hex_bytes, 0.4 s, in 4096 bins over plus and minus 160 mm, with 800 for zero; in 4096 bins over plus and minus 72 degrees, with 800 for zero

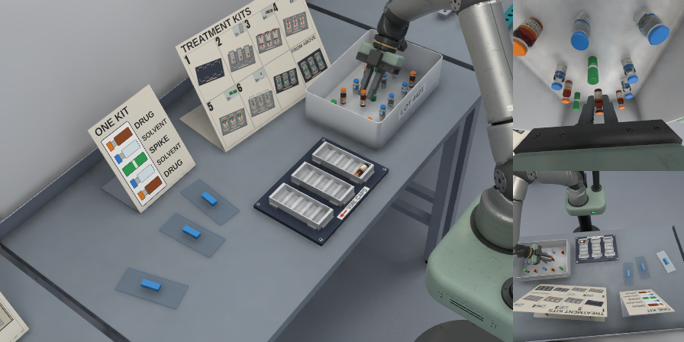R 217 1248 1465, -38 79 -47, 78 0 -62, 15. Camera 1312, -4 72 69, 100 6 0

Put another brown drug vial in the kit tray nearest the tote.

39C83F76587FAA87D1E6E
